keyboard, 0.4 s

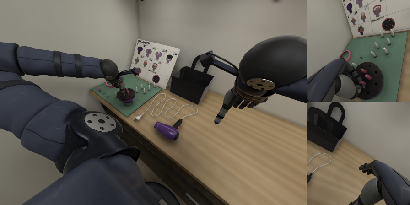R 241 261 227, 0 100 0, 76 0 65, 96, tips 15 -12 123, 21 106 124, 4 106 125, -13 107 122, -28 104 102. L -177 379 473, 0 100 0, 18 0 -98, 0, tips 15 -36 124, 16 -57 125, 7 -45 62, -10 -43 56, -22 -42 50. Base. Head 49 44. Camera 496, 0 70 72, 100 0 0

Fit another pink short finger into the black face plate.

L> a1 r3
